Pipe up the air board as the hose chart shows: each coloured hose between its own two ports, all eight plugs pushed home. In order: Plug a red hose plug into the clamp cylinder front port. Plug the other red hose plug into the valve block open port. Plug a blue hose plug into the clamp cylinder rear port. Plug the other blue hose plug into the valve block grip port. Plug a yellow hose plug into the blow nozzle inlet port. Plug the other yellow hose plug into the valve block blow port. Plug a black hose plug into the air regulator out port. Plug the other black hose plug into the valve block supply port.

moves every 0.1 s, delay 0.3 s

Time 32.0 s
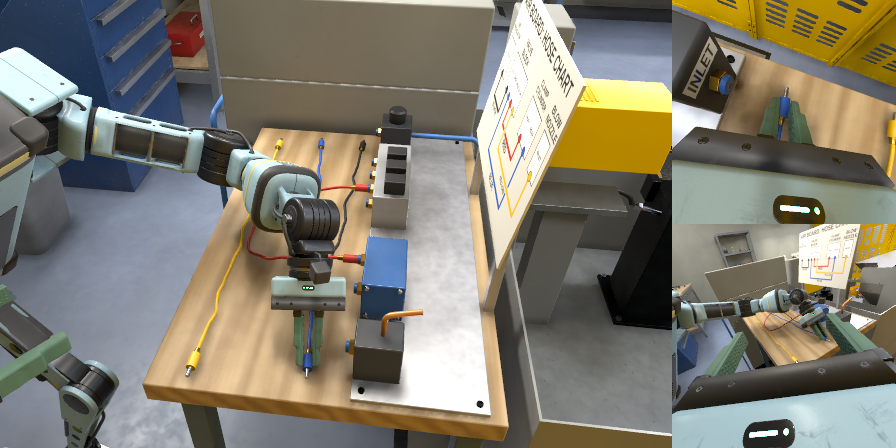C538 R425607347560507579580493440110e351668295 L495669377499575434400500502013e451640476

L500491501500497500500
L500483501500493500500
L500480502500488500500
L499481504500483500500
L498481505500481500500
L498482506500481500500
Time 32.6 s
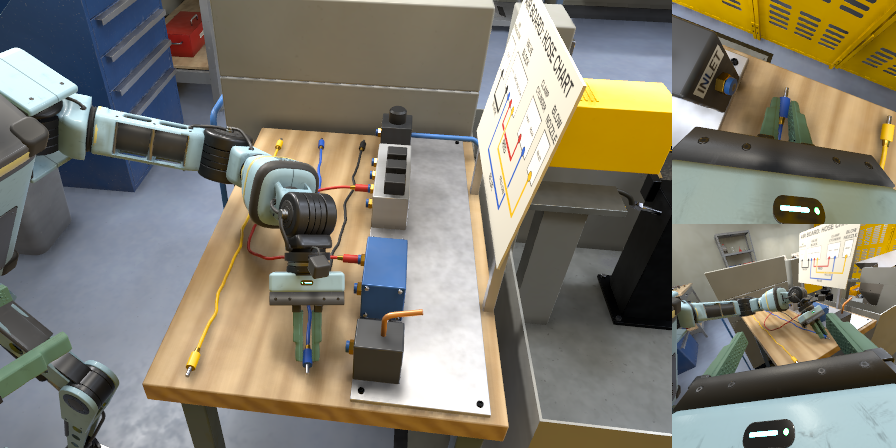C538 R425607347560507579580493440110e351668295 L495664377504575434400500494013e451637478

L498484508500481500500
L499486512500481500500
L499489516500481500500
L500492518500481501500
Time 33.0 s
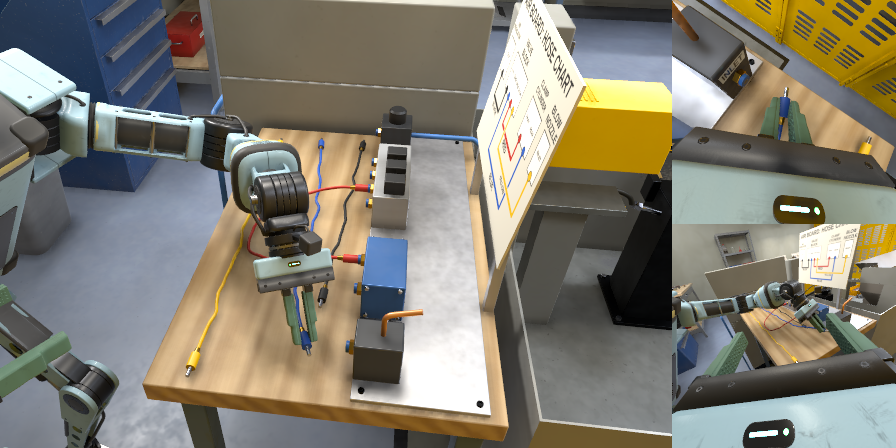C538 R425607347560507579580493440110e351668295 L494656380522575438406500467013e451634483

L500495520500480501500
L500497521500480500500
L500499521501481500500
L501500521501481500500
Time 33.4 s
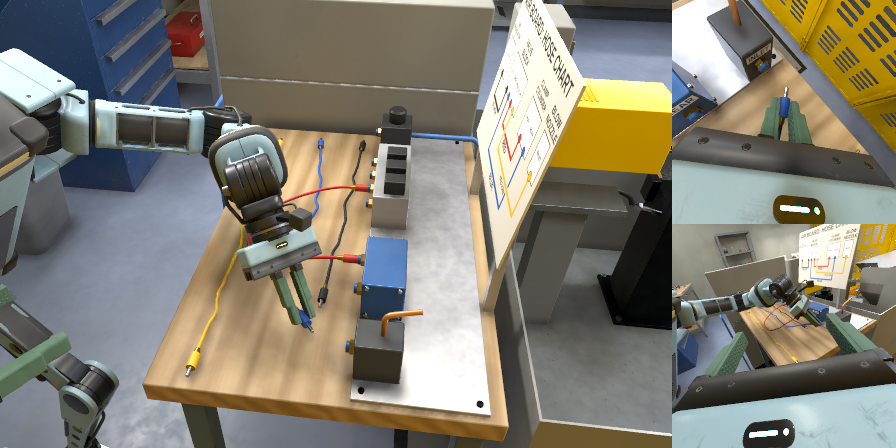C538 R425607347560507579580493440110e351668295 L494652387539575446419500441013e450633488

L502501521500481500500e499497506
L502502522500481500500
L504503522500481500500
L506506520501480500500
